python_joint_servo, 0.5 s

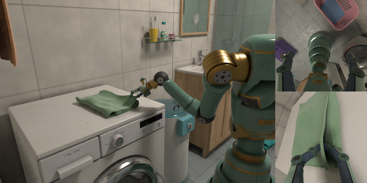R joints -21 -6 122 129 37 -76 136, -160 -497 900, -13 -82 -55, -62 50 -60, 0, tips 0 -5 96, 0 6 98. L joints 100 18 -69 102 -82 111 -4, 358 -3 1022, 0 0 -100, 0 -100 0, 83, tips 0 50 96, 0 -49 97. Torso joints 311. Camera 711 -394 1204, -95 -8 -30, -7 100 -3
right.servo_j([-0.368, -0.110, 2.133, 2.245, 0.645, -1.327, 2.372])
right.gripper.move(0.000)
right.move_thumb(0.000, -0.005, 0.096)
right.move_index(0.000, 0.006, 0.098)
left.servo_j([1.745, 0.312, -1.204, 1.772, -1.426, 1.936, -0.073])
left.gripper.move(0.083)
left.move_thumb(0.000, 0.050, 0.096)
left.move_index(0.000, -0.049, 0.097)
torso.move(0.311)

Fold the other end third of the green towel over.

right.servo_j([-0.391, -0.130, 2.161, 2.262, 0.678, -1.344, 2.364])
right.gripper.move(0.030)
right.move_thumb(0.000, -0.022, 0.096)
right.move_index(0.000, 0.021, 0.096)
